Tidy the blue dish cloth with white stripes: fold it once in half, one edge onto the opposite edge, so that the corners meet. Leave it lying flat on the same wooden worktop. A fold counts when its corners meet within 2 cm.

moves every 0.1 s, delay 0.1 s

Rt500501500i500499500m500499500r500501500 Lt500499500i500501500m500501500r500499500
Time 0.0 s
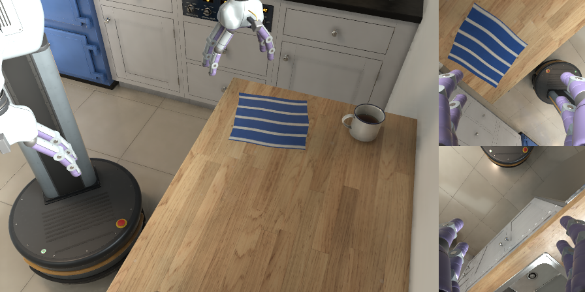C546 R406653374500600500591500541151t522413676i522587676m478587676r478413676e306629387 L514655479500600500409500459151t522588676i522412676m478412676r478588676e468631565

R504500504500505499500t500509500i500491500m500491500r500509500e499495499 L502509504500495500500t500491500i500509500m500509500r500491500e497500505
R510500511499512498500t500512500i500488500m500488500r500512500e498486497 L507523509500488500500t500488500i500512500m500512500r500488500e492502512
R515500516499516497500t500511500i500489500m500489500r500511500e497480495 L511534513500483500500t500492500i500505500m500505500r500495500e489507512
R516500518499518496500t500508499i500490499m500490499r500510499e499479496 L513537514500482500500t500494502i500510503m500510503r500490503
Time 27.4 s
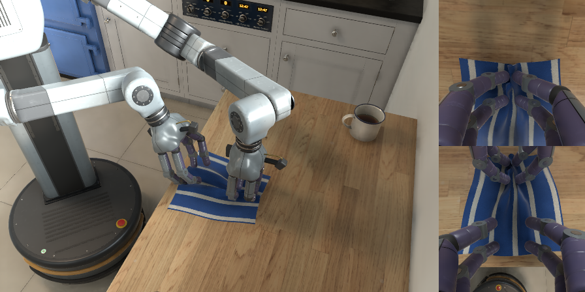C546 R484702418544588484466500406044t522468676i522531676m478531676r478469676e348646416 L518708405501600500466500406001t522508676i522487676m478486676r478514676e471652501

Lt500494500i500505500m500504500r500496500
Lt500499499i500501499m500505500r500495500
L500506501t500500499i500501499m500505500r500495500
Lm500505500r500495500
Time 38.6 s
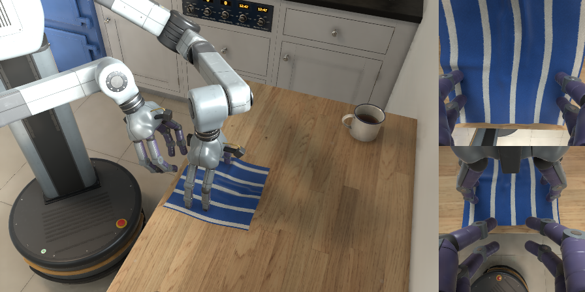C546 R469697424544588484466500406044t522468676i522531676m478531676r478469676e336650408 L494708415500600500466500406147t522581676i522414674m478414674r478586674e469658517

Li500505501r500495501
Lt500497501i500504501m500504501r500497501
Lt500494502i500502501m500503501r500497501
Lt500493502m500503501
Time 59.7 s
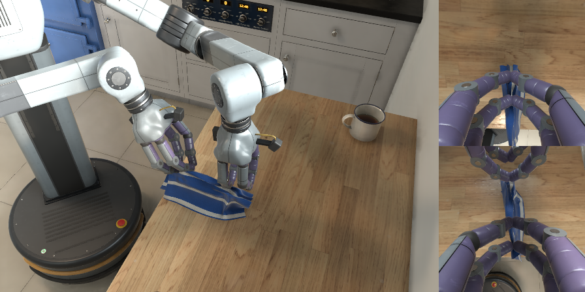C546 R479677404546587484466500406000t522495677i522508678m478510676r478493676e342638407 L513680392508600497466500406000t523504676i522492676m478495675r478506675e474641493

R499495497499500500500 L498495496
Lt500490494i500518491m500516491r500483491
Lt500494496i500513494m500512494r500488494
Lt500496497i500510495m500509495r500491495
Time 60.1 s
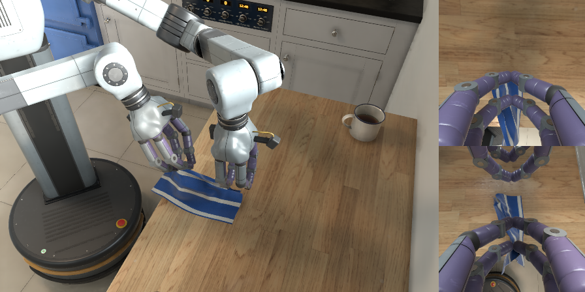C546 R479675403546587483466500406000t522495677i522508678m478510676r478493676e342637406 L512677391510599496466500406000t523505676i522492676m478494676r478507676e474639491

Lt500496497i500508496m500508496r500492496
Lt500499498i500503498m500503498r500497498
Lm500502498r500498498
Li500502499
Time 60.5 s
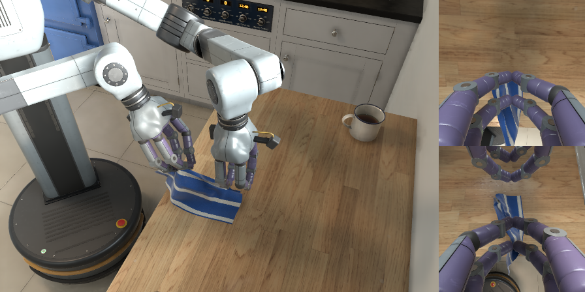C546 R479675403546587483466500406000t522495677i522508678m478511676r478493676e342637406 L512677391510599496466500406000t523507675i522492676m478493676r478508676e474639491

Lt500498499
hold
hold
hold
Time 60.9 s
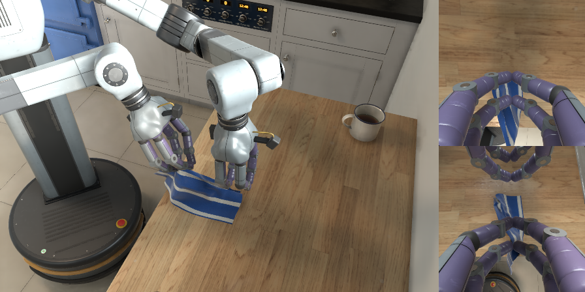C546 R479675403546587483466500406000t522495677i522508678m478511676r478493676e342637406 L512678391510599496466500406000t523508675i522491676m478492675r478509675e474639491

hold
hold
hold
hold
hold
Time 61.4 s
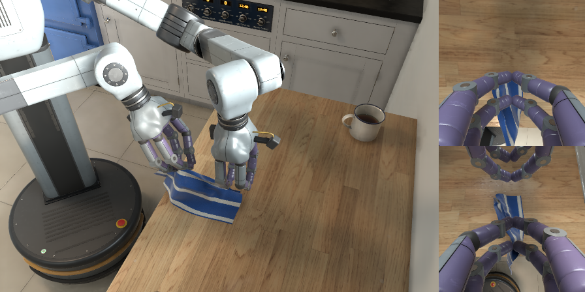C546 R479675403546587483466500406000t522495677i522508678m478511676r478493676e342637406 L512678391510599496466500406000t523508675i522491676m478492675r478509675e474639491

hold
hold
hold
hold
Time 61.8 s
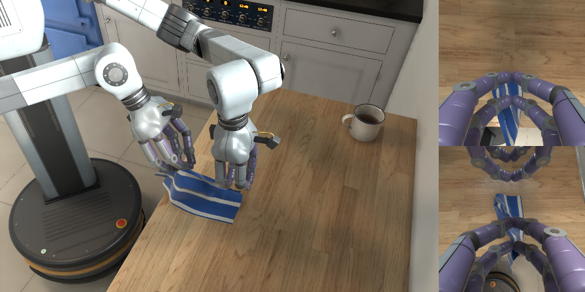C546 R479675403546587483466500406000t522495677i522508678m478511676r478493676e342637406 L512678391510599496466500406000t523508675i522491676m478492675r478509675e474639491

hold
hold
hold
hold
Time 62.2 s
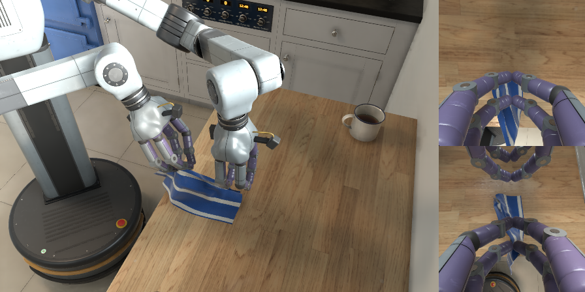C546 R479675403546587483466500406000t522495677i522508678m478511676r478493676e342637406 L512678391510599496466500406000t523508675i522491676m478492675r478509675e474639491

hold
hold
hold
hold
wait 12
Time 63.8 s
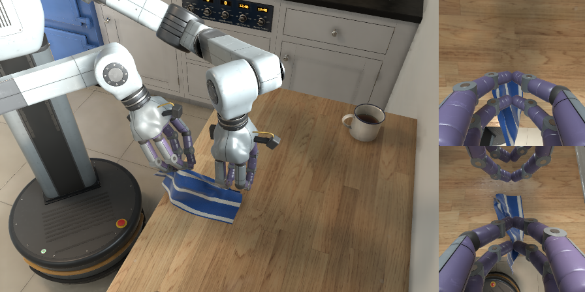C546 R479675403546587483466500406000t522495677i522508678m478511677r478493676e342637406 L512678391510599496466500406000t523508675i522491676m478492675r478509675e474639491

hold
hold
hold
hold
Lm500503499
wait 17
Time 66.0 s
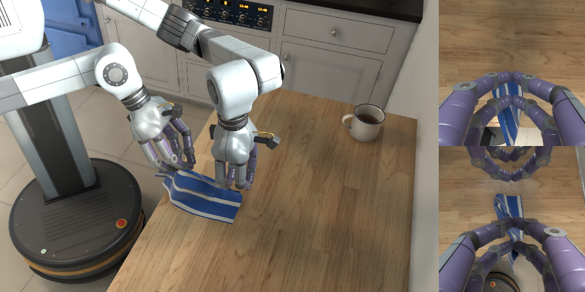C546 R479675403546587483466500406000t522495677i522508678m478511677r478493676e342637406 L512678391510599496466500406000t523508675i522491676m478492675r478509675e474639491

hold
hold
Li500503499
Lr500496499
hold
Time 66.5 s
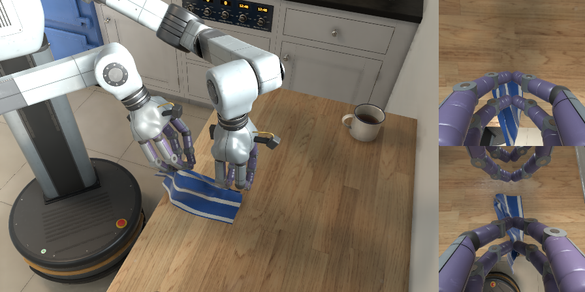C546 R479675403546587483466500406000t522495677i522508678m478511677r478493676e342637406 L512678391510599496466500406000t523508675i522491676m478492675r478509675e474639491

hold
Lm500504499
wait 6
Lm500503498
hold
L505503503500498501500t500502500i500499499m500500499r500500499
L515508508501495502500t500516501i500485501m500485501r500515501
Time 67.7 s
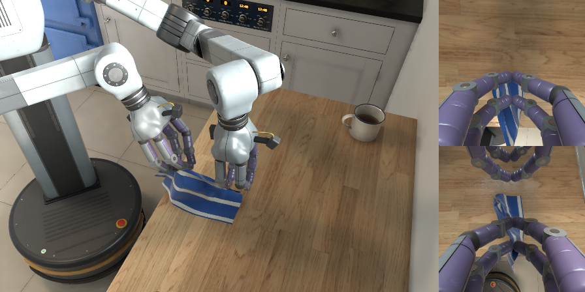C546 R479675403546587483466500406000t522495677i522508678m478511677r478493676e342637406 L512678391510599496466500406000t523508675i522491676m478492675r478508675e474639491

L525514513502492504500t500529501i500470501m500470501r500530501
R500500500 L530519516501490505500t500528501i500468501m500467501r500533501
L528523518501490504500t500520500r500523500
L522524519501491504500i500490499m500489499r500510499
